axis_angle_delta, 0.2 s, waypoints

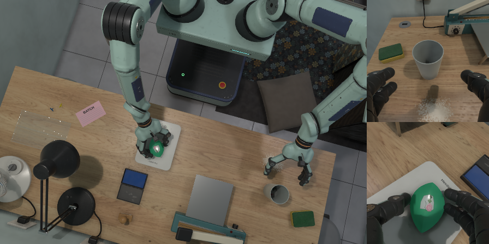R 687 -118 46, 48 34 -81, 71 -70 12, 61, tips 0 -43 177, 15 40 178, -15 41 178. L 654 437 134, 72 4 -69, 5 -100 0, 124, tips 0 74 177, 15 -73 178, -15 -73 178. Camera 696 3 1292, -12 -3 -99, -27 96 1

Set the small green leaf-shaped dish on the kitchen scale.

right position: -0.1 0.0 -0.1; gripper: 6.2; thumb: 0.0 -0.1 0.0; index: 0.0 0.0 0.0; middle: 0.0 0.1 0.0
left position: 1.6 0.0 -1.5; gripper: 11.0; thumb: 0.0 -0.9 0.0; index: 0.0 0.9 0.0; middle: 0.0 0.9 0.0
